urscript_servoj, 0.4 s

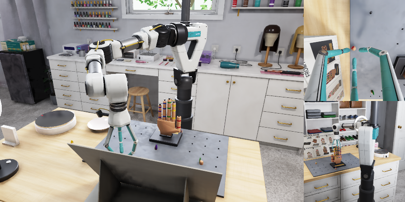R joints 64 76 -69 66 -94 84 63, 488 -606 71, -1 1 -100, -29 96 1, 35, tips 0 -24 199, 21 12 199, -21 12 199. Torso joints 445. Base. Camera 1187 -799 611, -83 39 -40, 42 91 -1
servoj([1.1135, 1.3308, -1.2002, 1.1593, -1.6368, 1.4606, 1.0918])
rq_move(204)
set_thumb([0.000, -0.024, 0.199])
set_index([0.021, 0.012, 0.199])
set_middle([-0.021, 0.012, 0.199])
set_torso([0.445])
set_base([0.000, 0.000, 0.0000])

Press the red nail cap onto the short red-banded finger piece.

servoj([1.0929, 1.3231, -1.2051, 1.1438, -1.6390, 1.4265, 1.0915])
set_middle([-0.020, 0.012, 0.199])
set_base([0.000, 0.000, -0.0003])
